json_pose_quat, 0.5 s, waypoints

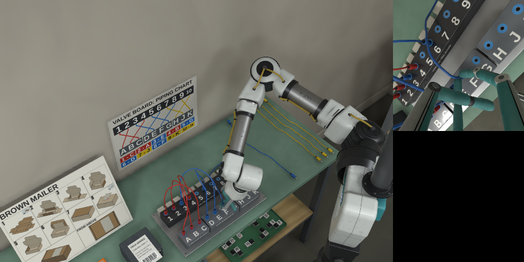R 449 -95 91, 35 -17 -92, -82 41 -39, 34, tips 0 54 154, 7 3 199, -8 3 200. Base. Camera 201 843 1565, 23 -63 -74, -94 -33 -2
{"arm": {"position": [0.449, -0.095, 0.091], "rotation": [0.107, -0.514, 0.834, -0.168], "gripper": 0.034, "thumb": [0.000, 0.054, 0.154], "index": [0.007, 0.003, 0.199], "middle": [-0.008, 0.003, 0.200]}, "base": [0.000, 0.000, 0.000]}

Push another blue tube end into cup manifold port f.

{"arm": {"position": [0.450, -0.096, 0.085], "gripper": 0.030, "index": [0.005, 0.004, 0.199], "middle": [-0.005, 0.004, 0.199]}}
